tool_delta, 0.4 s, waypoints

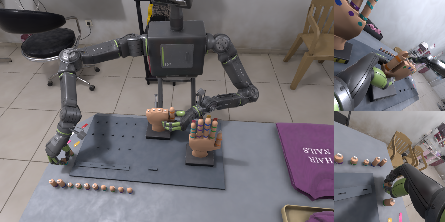R -481 828 458, -6 100 -5, -66 -8 -75, 8, tips 15 34 124, 23 55 125, 6 60 126, -10 43 56, -22 42 51. L -36 768 619, -98 15 11, 11 1 99, 22, tips 15 -28 124, 24 -65 125, 6 -65 125, -11 -43 56, -22 -41 51. Base. Camera 871, -3 75 66, 100 4 0

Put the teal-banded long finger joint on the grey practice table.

R502499513500500500492t500516494i499495498m500488495r500500500l500500500 L497500501500500500485t500471488i498516495m499515494r500500500l500500500 B500500500
